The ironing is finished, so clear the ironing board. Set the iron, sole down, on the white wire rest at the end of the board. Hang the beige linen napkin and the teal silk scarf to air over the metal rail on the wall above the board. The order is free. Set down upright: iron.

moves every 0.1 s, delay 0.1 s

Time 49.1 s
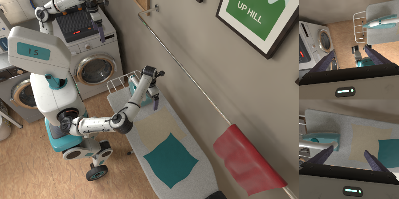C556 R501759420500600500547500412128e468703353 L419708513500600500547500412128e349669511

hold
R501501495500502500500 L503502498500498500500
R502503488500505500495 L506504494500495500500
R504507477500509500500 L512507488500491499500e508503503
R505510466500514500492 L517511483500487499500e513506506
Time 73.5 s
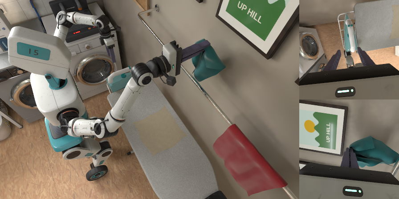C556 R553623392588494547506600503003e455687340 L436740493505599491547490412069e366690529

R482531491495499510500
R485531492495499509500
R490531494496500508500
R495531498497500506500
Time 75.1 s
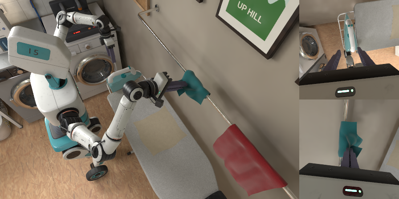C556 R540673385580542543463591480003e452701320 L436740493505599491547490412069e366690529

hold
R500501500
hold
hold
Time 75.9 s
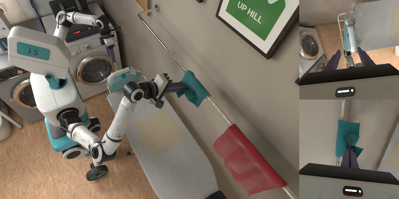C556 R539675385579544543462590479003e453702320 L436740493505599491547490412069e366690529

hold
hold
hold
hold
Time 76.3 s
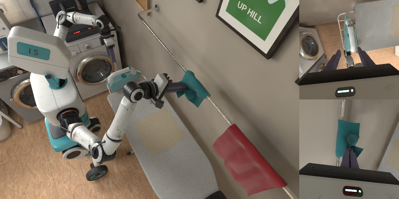C556 R539675385579544543462590479003e453702320 L436740493505599491547490412069e366690529

hold
hold
hold
hold
hold
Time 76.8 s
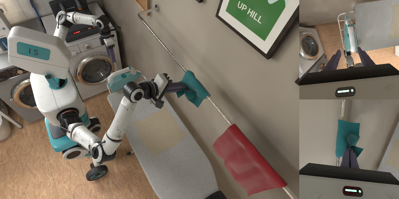C556 R539675385579544543462590479003e453702320 L436740493505599491547490412069e366690529

hold
R500500500500500500532
hold
hold
hold
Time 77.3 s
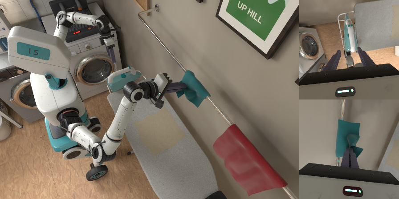C556 R539675385579543543462590479011e453702320 L436740493505599491547490412069e366690529

hold
hold
R499500499500500501504
R493502497499500502500
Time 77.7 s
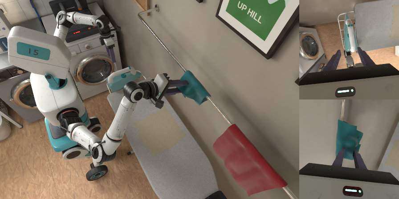C556 R539675385579544543461590479039e453702320 L436740493505599491547490412069e366690529

R486505493498500503509
R476509487497500505500
R468513482496500508509
R465514481496500509500
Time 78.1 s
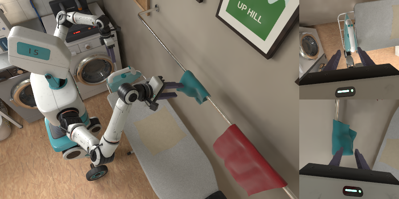C556 R531678380576550541456587476056e451703317 L436740493505599491547490412069e366690529

R466513482496500508503e490502489
R473511486496500507500
R481508490497500505500
R491504495
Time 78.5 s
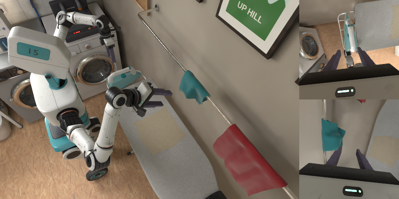C556 R518683373571560538447580472060e447704313 L436740493505599491547490412069e366690529

hold
R500500500500500501500
hold
hold
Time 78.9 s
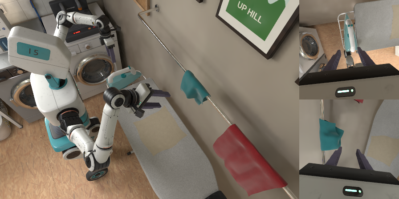C556 R517684372570561537446579471060e447705312 L436740493505599491547490412069e366690529

hold
hold
hold
hold
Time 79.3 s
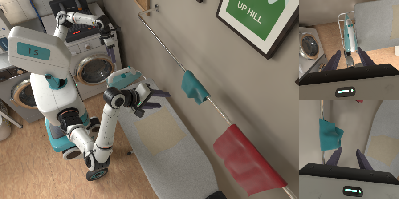C556 R517684372570561537446579471060e447705312 L436740493505599491547490412069e366690529

hold
hold
hold
hold
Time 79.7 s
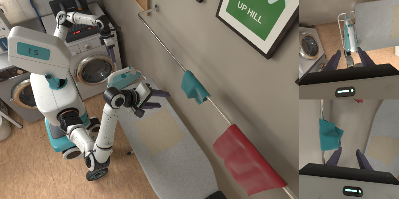C556 R517684372570561537446579471060e447705312 L436740493505599491547490412069e366690529

R498509500499499502500
R496521501497499505505
R494534501496500507500
R492544502495500510508
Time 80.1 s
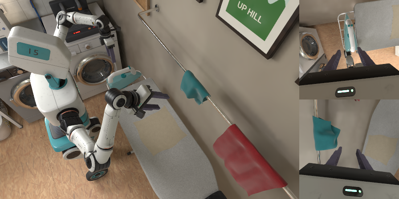C556 R515690373566566536442575468060e447706312 L436740493505599491547490412069e366690529

R490550501494499512500
R489553501493499512512
R489554501493499512500e498512494
R488553502493499512503
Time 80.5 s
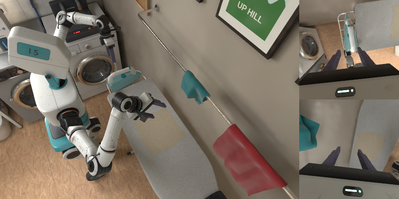C556 R511713373554579529431561461072e448712309 L436740493505599491547490412069e366690529

R488552502493499512500
R489553501493499513504
R489553501494499513500
R489553501494499512503
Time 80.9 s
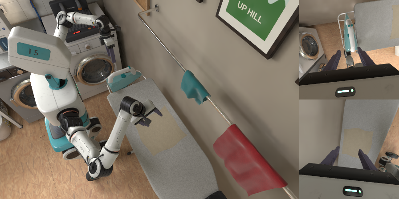C556 R506736374537590521422543455079e448717308 L436740493505599491547490412069e366690529

R488552501493499512500
R488552501493499512504e503505501
R488552502494499512500e504502503
R489550501494500512503
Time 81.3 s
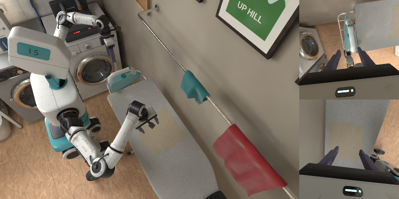C556 R501760374520597511416523450086e449721308 L436740493505599491547490412069e366690529

R489549501494499511500
R490545501494499510500
R492534501495499508500
R494522500497500505500
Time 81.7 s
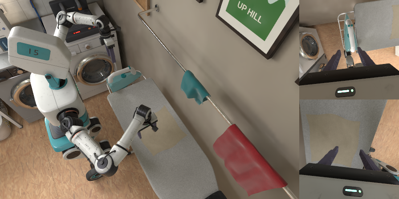C556 R496781375503600502415504448089e453723311 L436740493505599491547490412069e366690529

R497511500499500502500
hold
hold
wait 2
R501509500
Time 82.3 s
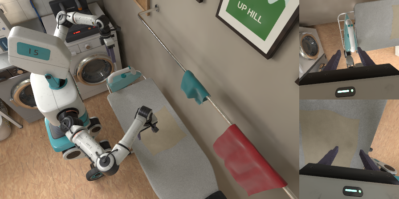C556 R495785375500600500415500448089e454723312 L436740493505599491547490412069e366690529

R502518499500499500500
R502522499
R501521499500499500500
R500517500
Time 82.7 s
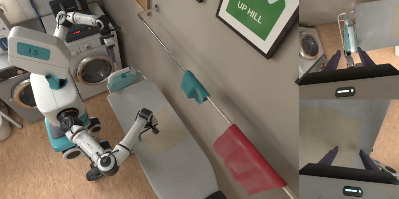C556 R496792375500600500415500447089e454725312 L436740493505599491547490412069e366690529

R500511500
R500506500
hold
hold
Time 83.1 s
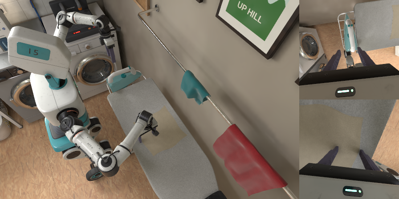C556 R496796375501600500415501447089e454726312 L436740493505599491547490412069e366690529

R500502500500500501460
R500502500500500501460
R500502500500500501460
hold
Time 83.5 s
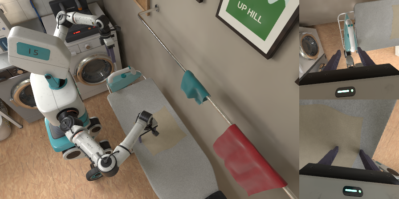C556 R496796375501600501416501447081e454726312 L436740493505599491547490412069e366690529

R499502499499500501490
R498502499499500501490
R498502499499500501490
R498502499499500501490
hold
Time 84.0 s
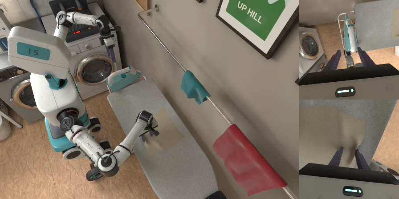C556 R496796375501600500416501446049e454726312 L436740493505599491547490412069e366690529

hold
hold
hold
R498502499500500501490
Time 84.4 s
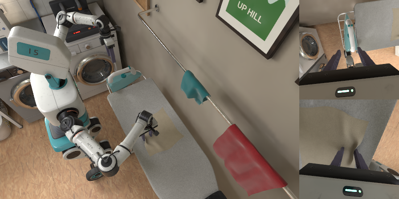C556 R496796375501600500416501447039e454726312 L436740493505599491547490412069e366690529

R499502499500500501490
R499502499499500501490
hold
R498502499500500501490
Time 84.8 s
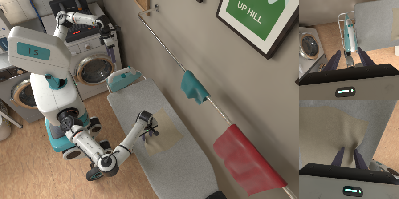C556 R496796375501600500416501446034e454726312 L436740493505599491547490412069e366690529

R499503499500500501490
R499503499499500501490
R499502499499500501490
hold
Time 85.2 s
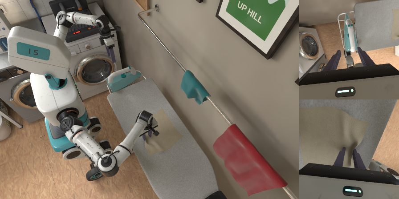C556 R496796375501600500416501446031e454726312 L436740493505599491547490412069e366690529

R500503499500500500490
R500503500500500500490
R501503500500500500492
R501503500500500501492
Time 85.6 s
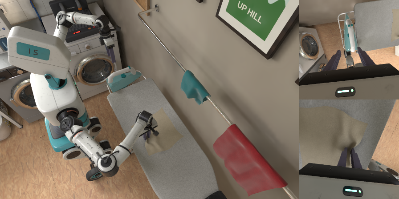C556 R495796374500600500416500446016e454726312 L436740493505599491547490412069e366690529

hold
hold
hold
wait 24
R503495501e501494502
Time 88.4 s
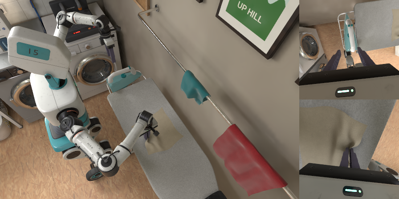C556 R495796375500600500416500446006e454726312 L436740493505599491547490412069e366690529

R505485502
R507472505500500499495
R506464507501500498500
R505460510501501497500
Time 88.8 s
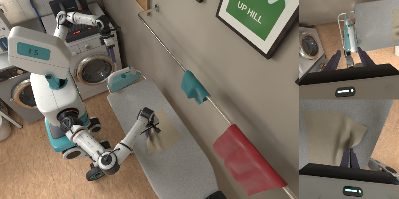C556 R498788376501600500416501446005e455723313 L436740493505599491547490412069e366690529

R503458513502501496500
R500456517504501493500
R497455520506501491500e497486501
R495455521506501490500e496484501
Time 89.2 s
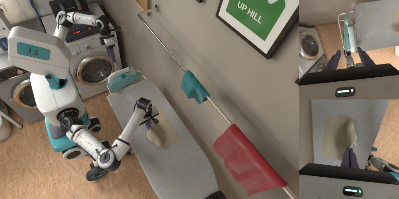C556 R498768383510599506415511448002e456719315 L436740493505599491547490412069e366690529

R494455522506501489500
R494455523506501489500
R494454523506501489500
R494454523507501489500
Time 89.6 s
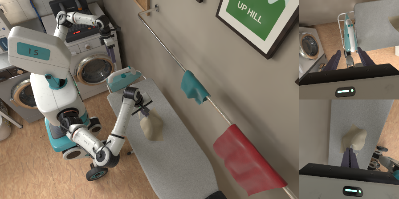C556 R496748392526595514418530451002e455712317 L436740493505599491547490412069e366690529

R495454523507501489500
R495454523507500489500e496479509
R494454523506500489500
R494454522506501489500
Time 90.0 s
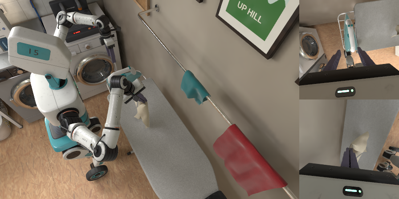C556 R493727403542588523424548456002e454704320 L436740493505599491547490412069e366690529

R494454522507501489500
R494455521507501489500
R495459519506501490500e493480511
R496469515504501492500
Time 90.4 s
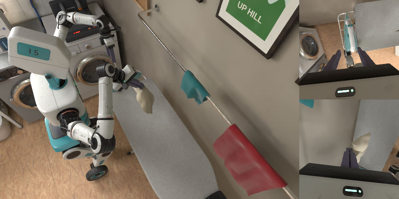C556 R490707412556577530433564463002e452694326 L436740493505599491547490412069e366690529

R497479510503500495500
R499489505
R500497501501500499500
hold
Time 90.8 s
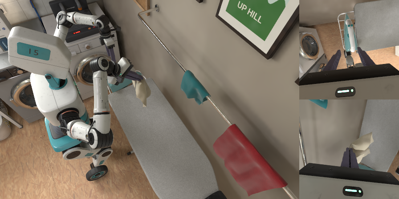C556 R489699416561572533436569465002e451689330 L436740493505599491547490412069e366690529

hold
hold
hold
hold
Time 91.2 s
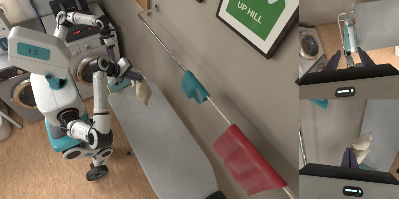C556 R489699416561572533437569466002e450689329 L436740493505599491547490412069e366690529

hold
hold
hold
hold
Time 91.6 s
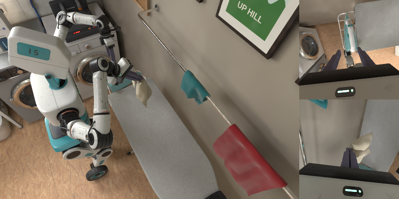C556 R489699416561572533437569466002e451689329 L436740493505599491547490412069e366690529

hold
hold
hold
hold
